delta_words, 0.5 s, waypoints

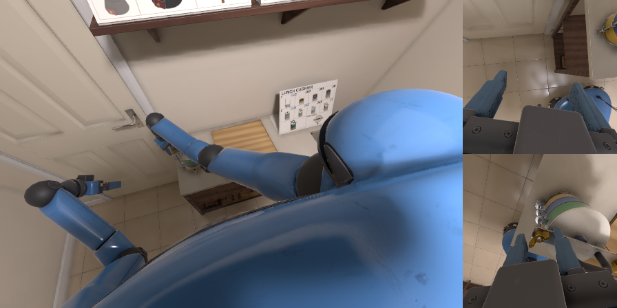R -314 732 447, 0 100 0, 64 0 77, 40. L -536 657 226, -1 90 43, 100 0 2, 94. Base. Camera 935, 0 87 50, 100 0 0

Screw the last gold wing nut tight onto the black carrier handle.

R right 0 ccw 20 close 12 L right 1 near 1 tipaway 0 B500500500
